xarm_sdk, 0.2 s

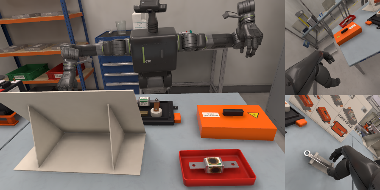R 436 -422 49, 0 0 -100, 100 -9 0, 28, tips 15 25 124, 24 69 125, 6 69 125, -10 40 66, -21 39 60. L 334 442 193, 0 0 -100, -100 0 0, 58, tips 15 -10 124, 24 -83 125, 7 -83 125, -10 -41 66, -21 -39 59. Base. Camera 1243 -34 467, -89 -5 -46, -1 100 -8
right.set_servo_cartesian([436.4, -421.6, 49.0, 179.8, -0.1, 84.6])
right.set_gripper_position(249)
right.move_thumb(14.9, 25.5, 124.2)
right.move_index(23.8, 68.5, 125.1)
right.move_middle(6.1, 68.6, 124.9)
right.move_ring(-10.0, 40.4, 66.0)
right.move_little(-21.4, 38.9, 59.5)
left.set_servo_cartesian([333.9, 442.0, 192.9, -180.0, -0.1, -89.9])
left.set_gripper_position(518)
left.move_thumb(15.4, -9.7, 124.3)
left.move_index(24.2, -83.4, 125.4)
left.move_middle(6.8, -82.9, 125.0)
left.move_ring(-10.2, -40.6, 66.3)
left.move_little(-21.2, -39.5, 59.1)
base.move(0.0, 0.0, 0.0)

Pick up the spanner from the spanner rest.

right.set_servo_cartesian([435.3, -422.7, 27.7, 179.7, 0.4, 85.1])
right.set_gripper_position(248)
right.move_thumb(14.9, 25.6, 124.6)
right.move_index(23.6, 68.2, 125.1)
right.move_middle(6.0, 68.7, 124.9)
right.move_ring(-10.0, 40.3, 65.6)
right.move_little(-21.2, 38.9, 59.5)
left.set_servo_cartesian([333.9, 441.8, 192.9, -180.0, -0.1, -89.9])
left.set_gripper_position(521)
left.move_thumb(15.5, -9.5, 124.3)
left.move_index(24.3, -83.9, 125.4)
left.move_ring(-10.3, -40.6, 66.4)
left.move_little(-20.9, -39.5, 59.1)
base.move(0.0, 0.1, 0.0)
